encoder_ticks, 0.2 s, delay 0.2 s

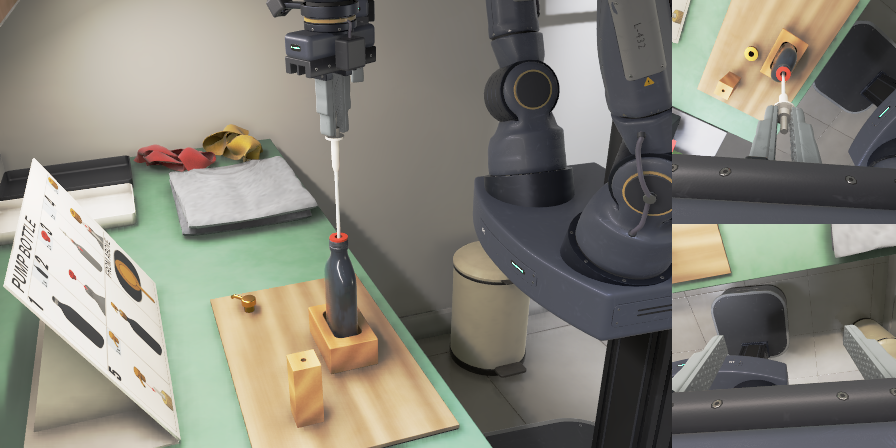R joints 5 2 16 98 -20 85 14, 373 -246 346, 0 0 -100, 0 -100 0, 110. L joints -41 28 -25 73 -8 87 139, 477 103 357, 0 0 -100, -87 -50 0, 11. Torso joints 530. Base. Camera 661 960 633, -19 -88 -43, -97 22 -4
2106,2066,2230,3164,1818,3012,2204,110,1584,2370,1768,2881,1960,3041,3630,11,530,0,0,2048

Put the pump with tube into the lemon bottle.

2106,2066,2230,3164,1818,3011,2204,110,1611,2398,1766,3021,1965,2867,3627,0,530,0,0,2048
